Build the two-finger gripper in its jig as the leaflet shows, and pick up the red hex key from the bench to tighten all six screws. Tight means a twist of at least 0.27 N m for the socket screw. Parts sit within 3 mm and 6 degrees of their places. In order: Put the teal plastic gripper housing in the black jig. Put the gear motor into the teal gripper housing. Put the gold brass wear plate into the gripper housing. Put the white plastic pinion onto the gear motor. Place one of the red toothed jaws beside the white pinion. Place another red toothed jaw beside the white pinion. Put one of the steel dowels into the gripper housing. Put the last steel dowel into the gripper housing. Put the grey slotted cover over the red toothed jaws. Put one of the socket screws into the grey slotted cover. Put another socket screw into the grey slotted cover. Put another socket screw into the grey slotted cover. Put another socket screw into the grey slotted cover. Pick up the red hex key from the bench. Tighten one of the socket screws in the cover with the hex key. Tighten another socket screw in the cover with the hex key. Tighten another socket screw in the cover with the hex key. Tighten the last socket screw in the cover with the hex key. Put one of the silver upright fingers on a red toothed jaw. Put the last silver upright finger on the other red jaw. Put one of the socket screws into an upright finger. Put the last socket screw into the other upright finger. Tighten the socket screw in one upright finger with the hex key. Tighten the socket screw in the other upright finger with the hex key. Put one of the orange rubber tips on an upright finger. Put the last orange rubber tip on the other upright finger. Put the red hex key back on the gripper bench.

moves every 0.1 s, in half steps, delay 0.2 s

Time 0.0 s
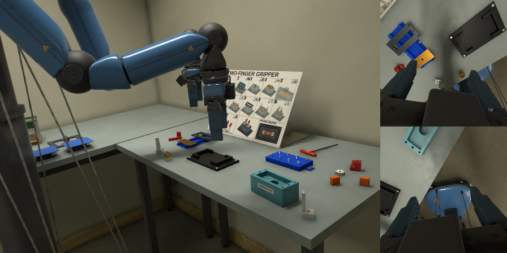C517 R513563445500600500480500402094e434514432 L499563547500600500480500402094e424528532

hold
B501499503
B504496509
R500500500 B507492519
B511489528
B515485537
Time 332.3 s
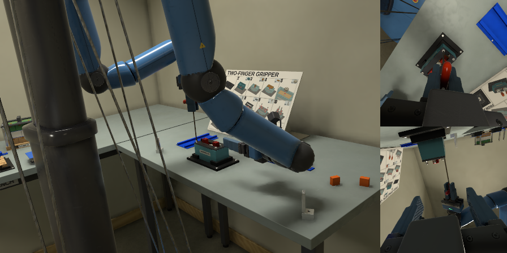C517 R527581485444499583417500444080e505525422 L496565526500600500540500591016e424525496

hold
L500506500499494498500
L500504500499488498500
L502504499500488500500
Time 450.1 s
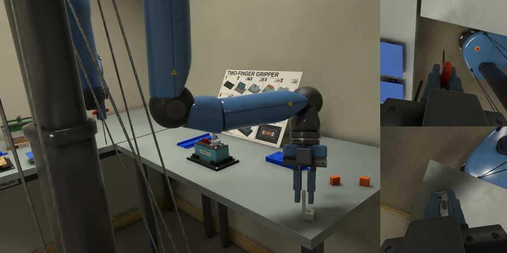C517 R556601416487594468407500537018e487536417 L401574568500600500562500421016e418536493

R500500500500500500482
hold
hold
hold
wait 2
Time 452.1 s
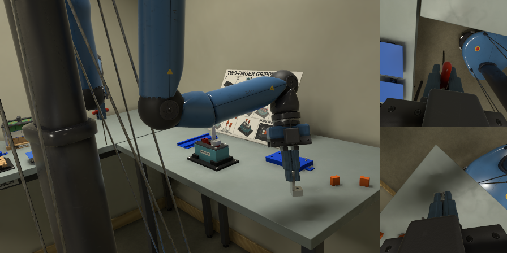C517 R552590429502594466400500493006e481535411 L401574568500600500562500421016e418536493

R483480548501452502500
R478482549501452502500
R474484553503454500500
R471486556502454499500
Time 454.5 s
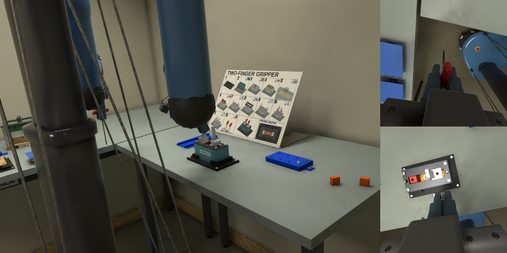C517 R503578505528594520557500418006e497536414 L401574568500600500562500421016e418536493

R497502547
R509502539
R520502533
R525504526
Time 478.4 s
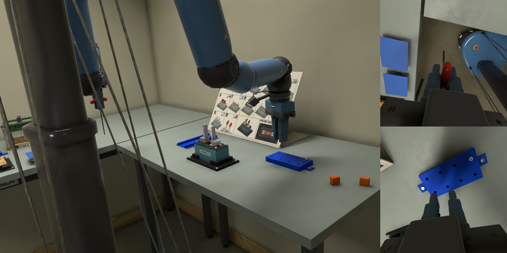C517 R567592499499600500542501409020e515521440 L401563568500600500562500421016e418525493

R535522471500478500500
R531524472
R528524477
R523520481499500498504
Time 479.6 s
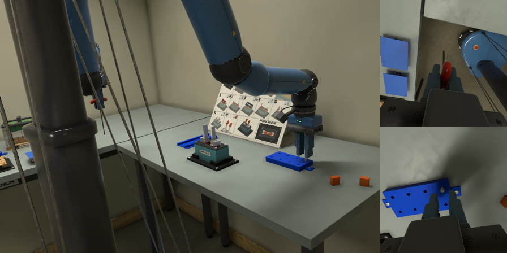C517 R580601488500600500559500419021e521519440 L401563568500600500561500421016e418525493

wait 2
R500504500
R500510500500502500497
R500512500500502500507
R500512500500500500505
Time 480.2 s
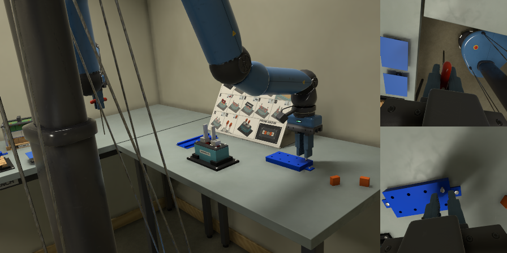C517 R580602489500600500559500419018e522519440 L401563568500600500562500421016e418525493

R500512500
R500510500
hold
hold
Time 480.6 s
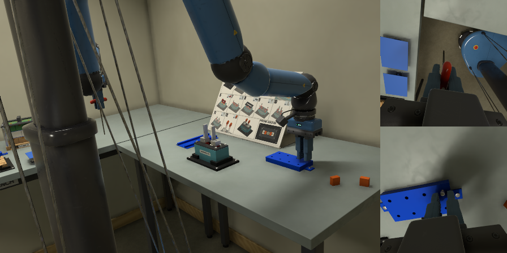C517 R580605489500600500559500419015e523519441 L401563568500600500562500421016e418525493

R500500500
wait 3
R500500500500500500503
hold
R499498498500500500497
hold
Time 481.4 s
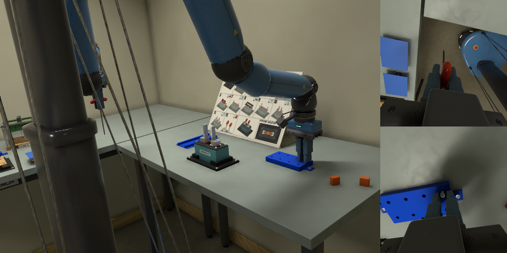C517 R580606489499600500559500419013e523518441 L401563568500600500562500421016e418525493

hold
R498500501
hold
hold
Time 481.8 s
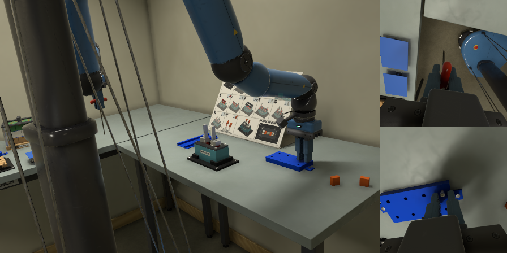C517 R580605488499600500559500419010e523519441 L401563568500600500562500421016e418525493

hold
hold
R502500499500500500490
hold
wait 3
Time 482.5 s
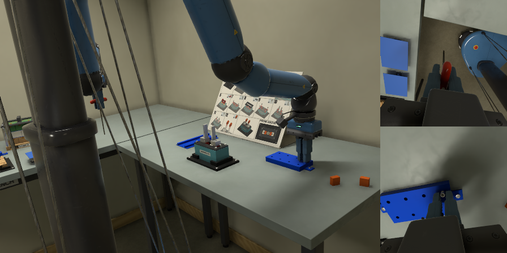C517 R580606489499600499559500419007e523518441 L401563568500600500562500421016e418525493

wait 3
R500494500
R500488500
R499486498
R499486498
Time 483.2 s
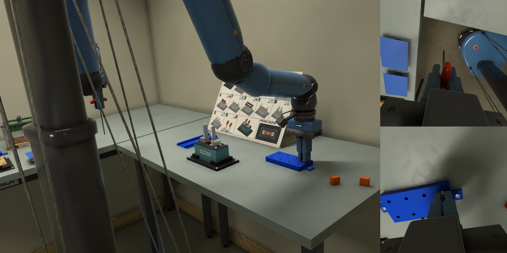C517 R580605489500600500559500419007e523519441 L401563568500600500562500421016e418525493

R500486500
R500488500
R501492502
hold
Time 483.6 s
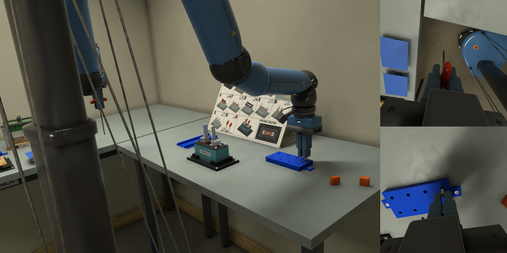C517 R580601488500600500559500419007e521519440 L401563568500600500562500421016e418525493

hold
hold
R493492501500494500500
R485484504500488500500
R477476506500484500500
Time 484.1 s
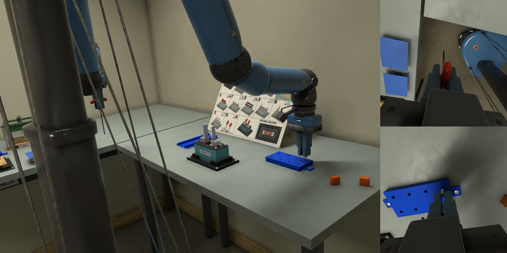C517 R580601489499600499559500419007e521519440 L401563568500600500562500421016e418525493

R471470509500478500500
R463468512500470500500
R456468513500466500500
R453474513501466502500
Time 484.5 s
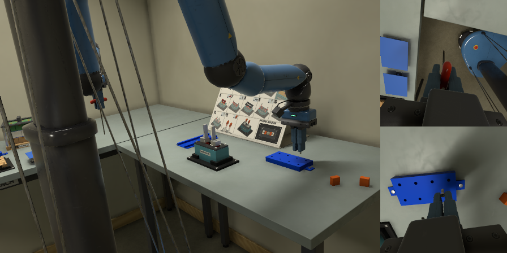C517 R576596490500600500569500427007e517521438 L401563568500600500562500421016e418525493

R453480513501466502500
R453484513500466500500
R452486511500466500500
R452488511498464501500
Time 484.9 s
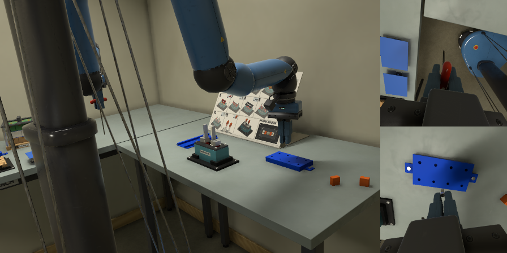C517 R566590493500600500585500448007e511523435 L401563568500600500562500421016e418525493

R453488513500464500500
R453488513501466502500
R452488511501466502500
R453488513500466500500
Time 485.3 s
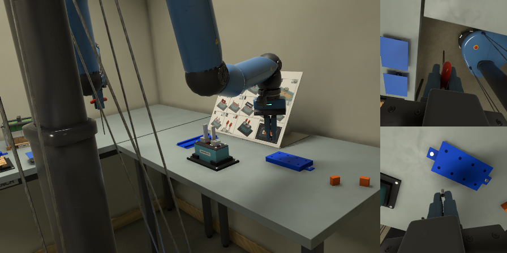C517 R554587496500600500597500476007e505524432 L401563568500600500562500421016e418525493

R455490512500466500500
R455490512498466501500
R452490511498466501500
R452490511500466500500
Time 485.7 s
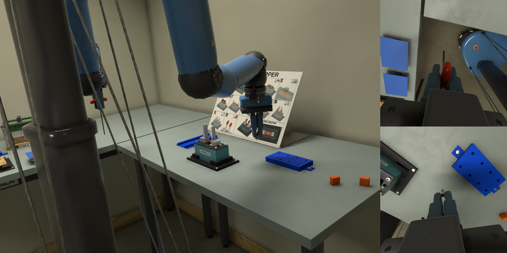C517 R543584499500600500600500502007e502524430 L401563568500600500562500421016e418525493

R455494512501466502500
R458496512501466502500
R456496510500464500500
R456498510500464500500
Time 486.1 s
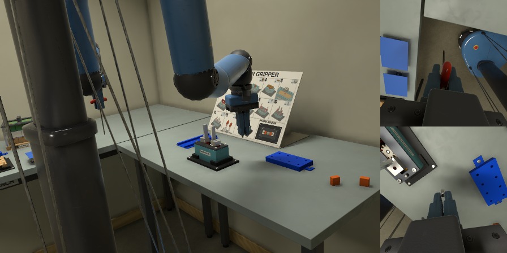C517 R534583501500600500597500526007e501525429 L401563568500600500562500421016e418525493

R459500513500468500500
R462500514501472502500
R465502514501478502500
R469504513500488500500
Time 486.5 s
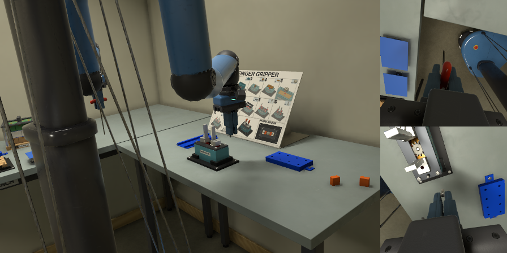C517 R525582504501600499586500550007e499525428 L401563568500600500562500421016e418525493

R473504515
R477506514
R482506513
R488506510
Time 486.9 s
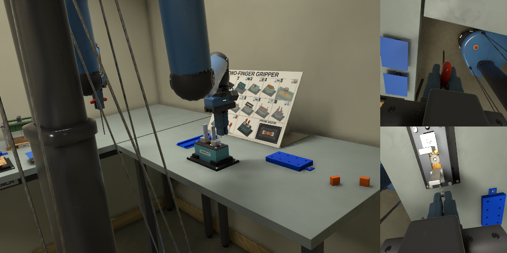C517 R517583507501600500581500559007e499525430 L401563568500600500562500421016e418525493

R494506508
R497504505
R497502503
hold
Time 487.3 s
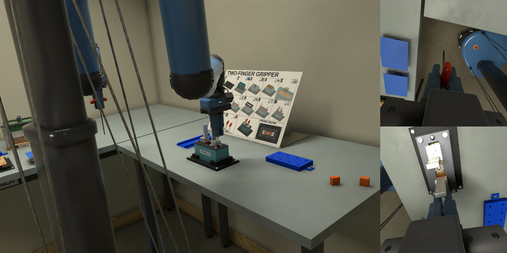C517 R515585509500600500581500559007e499524431 L401563568500600500562500421016e418525493

hold
R500500500
R498502501
hold
R500502500
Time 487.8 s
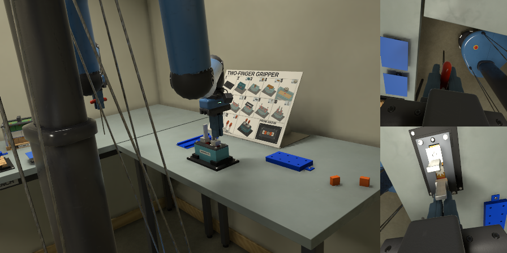C517 R514585510500600500581500559007e499524431 L401563568500600500562500421016e418525493

R500504500
hold
R500502500
R500504500
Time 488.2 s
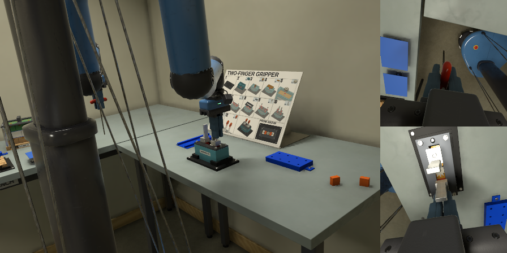C517 R514586510500600500581500559007e499524432 L401563568500600500562500421016e418525493

R500504500
R500502500
hold
hold
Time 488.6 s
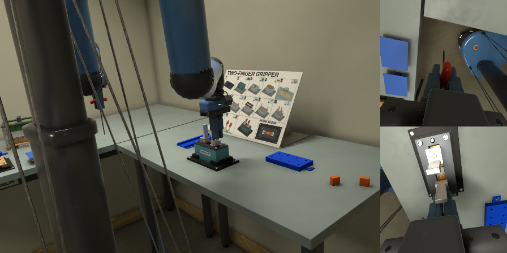C517 R514587510500600500581500559007e499524432 L401563568500600500562500421016e418525493

R499502498
R499504498
R500506500
R500504500
R500504500
R500504500
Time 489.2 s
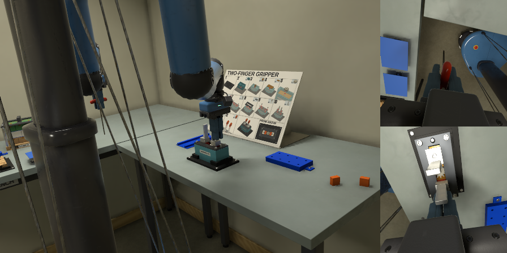C517 R514588510500600500581500559007e499524432 L401563568500600500562500421016e418525493

R500504500
R500504500
hold
hold
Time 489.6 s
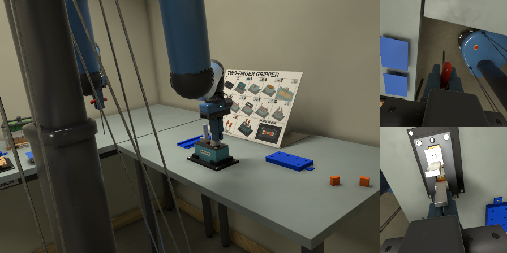C517 R514589510500600500581500559007e499524432 L401563568500600500562500421016e418525493

R500500500500500500514
R500500500500500500509
hold
hold
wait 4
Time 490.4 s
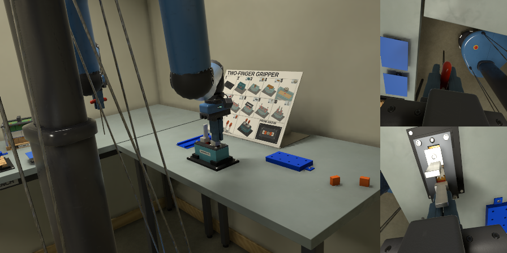C517 R514589510501600500581500559014e499524432 L401563568500600500562500421016e418525493

hold
hold
R500498500 L510498499500494500500
R502494499 L521498501500488500500
R502492496 L534498500500484500500
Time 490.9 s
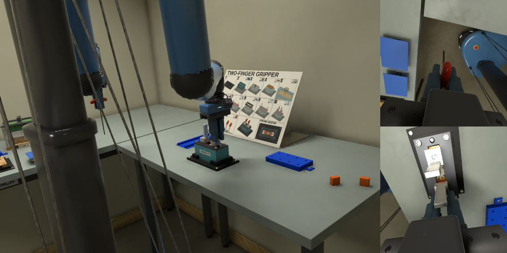C517 R514589510501600500581500559016e499524432 L401563568500600500562500422016e418525493

R503490495 L547498503499478498500
R508486491 L556496505500472497500
R513484487498500501505 L563496507502468499500
R517484483 L568496506500466500500
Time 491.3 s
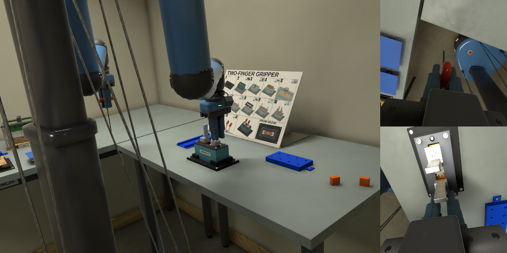C517 R515587509501600500581500559016e499524431 L410562568500600499573500432016e418525492

R523484478500502500503 L569496505500466500500
R529486476500510500500 L566496505499466498500
R532490473500518500500 L566494505500466497500
R535496471500526500500 L567494502502466499500
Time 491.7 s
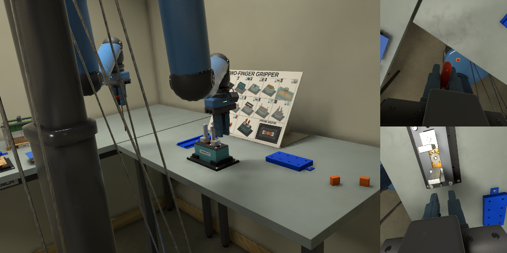C517 R520583504500600500583500556021e499525427 L426561570500600499590500456016e418525494

R538500471500532500504 L567496496500466500500
R539500472500534500500 L563496492499466498500
R541500471499536498505 L559496487500466497500
R540502470499536498500 L557498481500466500500
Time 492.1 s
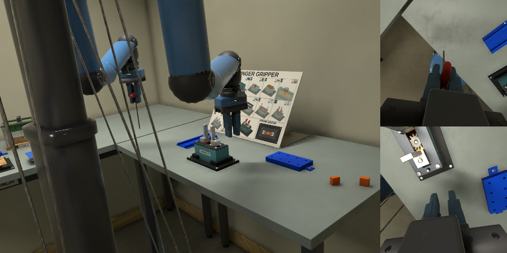C517 R528583498499600500593501536019e498525424 L441560569500600500598500481016e419525496

R538502468500534500500 L557498478500466500500
R540502470500534500500 L556496477499466498500
R540502470499534498504 L556496477499466498500
R540502470499534498500 L556498480499466498500
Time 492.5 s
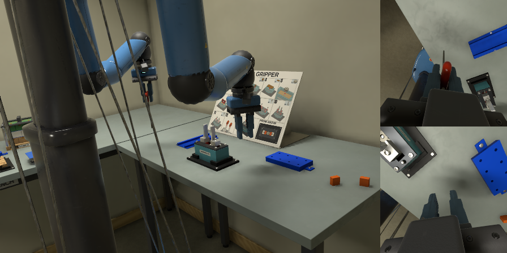C517 R536583492499600500599501513024e498525422 L452560565500600500600500504016e419525496

R540502470500534500500 L556498480500466500500
R540502470500534500500 L555496478500466500500
R540502470499534498500 L555496478500466497500
R540504470499534498500 L555498478500466497500
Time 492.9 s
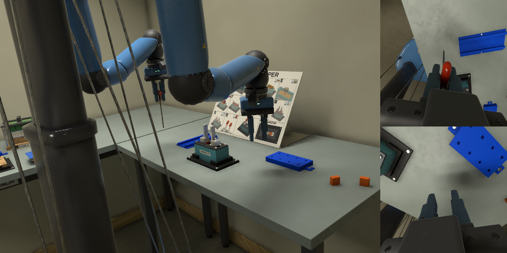C517 R545584485499600500599501486028e498525421 L465560560499600500595501530016e421525498

R539506472500534500503 L553498476500466500500
R538508474500534500500 L548496473500466500500
R537510472499534498500 L543496470499466498500
R535510473499534498500 L538496468499466498500
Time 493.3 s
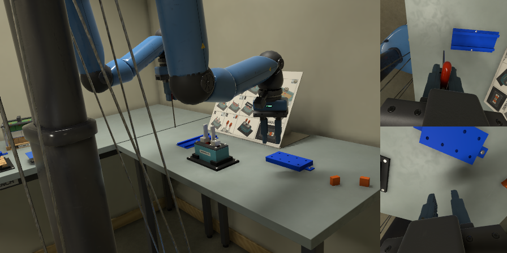C517 R555585478499600500590501457031e499525422 L478559554500600500582500557016e425525500

R536510475500534500500 L536496465500466500500
R536510475500534500500 L535496463500466500500
R536510475499534498500 L535498463499466498500
R536512475499534498504 L535500463499466498500
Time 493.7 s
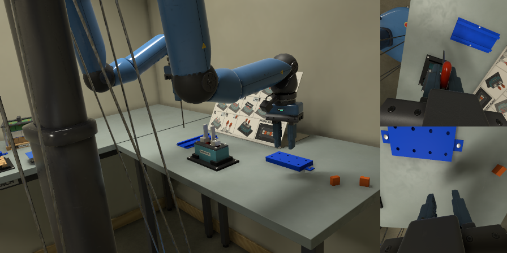C517 R562587473499600500578501438031e500525422 L486558547500600500567500574016e426525500

R536512475502534499500 L533500462500466500500
R536510475502534499500 L533498462500466500500
R536510475500534500500 L529498463499468498500
R535510476500534500506 L525498464499468498500
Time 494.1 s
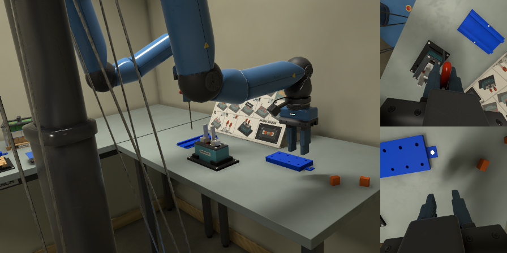C517 R570590467499600500559501419031e503525424 L493558539500600500546500589016e428524499

R534510475499534498500 L523498465500466500500
R536512475499534498497 L520500468500466500500
R536514475500532500500 L517500470499468498500
R534514475500520500500 L514502476499478498500
